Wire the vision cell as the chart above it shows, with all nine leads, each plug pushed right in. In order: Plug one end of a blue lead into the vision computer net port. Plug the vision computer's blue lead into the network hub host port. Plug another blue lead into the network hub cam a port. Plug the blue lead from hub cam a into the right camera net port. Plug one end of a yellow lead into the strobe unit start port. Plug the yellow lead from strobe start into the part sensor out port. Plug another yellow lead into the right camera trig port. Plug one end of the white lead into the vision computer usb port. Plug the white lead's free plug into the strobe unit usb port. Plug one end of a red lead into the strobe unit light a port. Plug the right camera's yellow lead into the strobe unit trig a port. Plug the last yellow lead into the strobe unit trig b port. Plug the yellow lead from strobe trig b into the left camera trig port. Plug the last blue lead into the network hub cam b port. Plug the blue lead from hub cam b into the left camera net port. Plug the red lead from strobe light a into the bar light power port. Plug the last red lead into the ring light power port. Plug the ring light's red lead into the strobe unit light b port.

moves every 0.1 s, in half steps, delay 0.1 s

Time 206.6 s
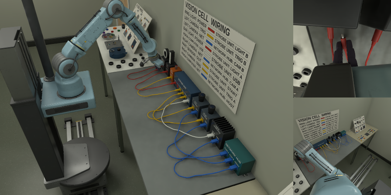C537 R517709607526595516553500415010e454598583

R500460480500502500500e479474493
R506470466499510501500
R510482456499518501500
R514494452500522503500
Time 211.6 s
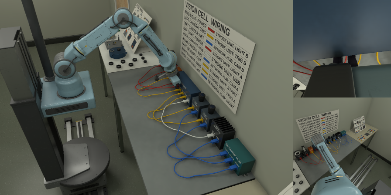C537 R542707551527596508529500404010e470602555

R501502499
hold
hold
R501502501500500500514
R501502501500500500507
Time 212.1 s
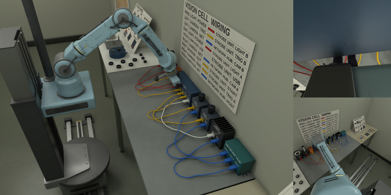C537 R542708551527596508529500404010e470602554

hold
R500500500
R499494501
R497488500
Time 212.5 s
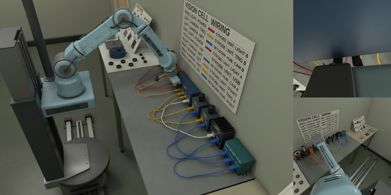C537 R542708551527596508529500404017e469602554

R494480500
R492472497500500500505
R484464496
R476456493499500501514
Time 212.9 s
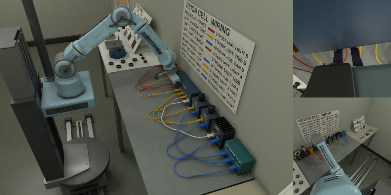C537 R540703551527596508529500404023e466597554

R465450493
R456448493500500500515
R449446491
R446448488500500500512
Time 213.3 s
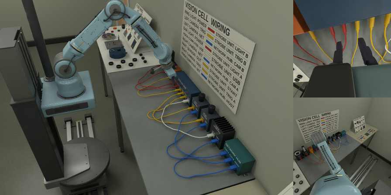C537 R533693550527596508529500404041e459589554

R444452488
R441454488500500500511
R442456490
R445458493500500503508
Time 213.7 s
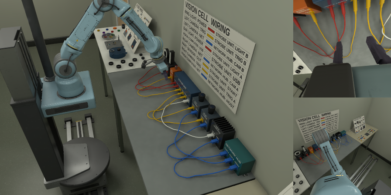C537 R521682547528596508528500404059e447578551

R449462494
R456468493500500500504
R463474497
R470478498
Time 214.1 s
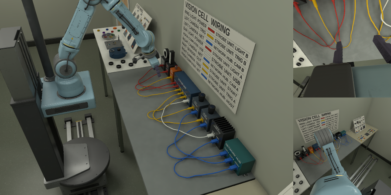C537 R510674546527596508528500404071e435570550

R480486497
R487492499
hold
hold
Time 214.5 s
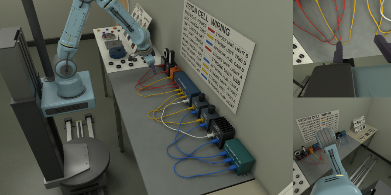C537 R505670545528596508528500404071e430567549

R500500500
hold
hold
hold
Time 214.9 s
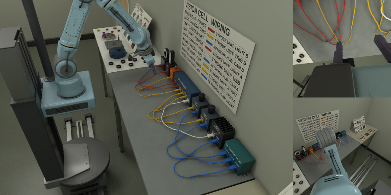C537 R505670546527596508528500404071e430567549

hold
hold
hold
hold
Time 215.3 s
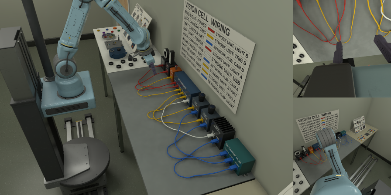C537 R505670546527596508528500404071e430567549

done
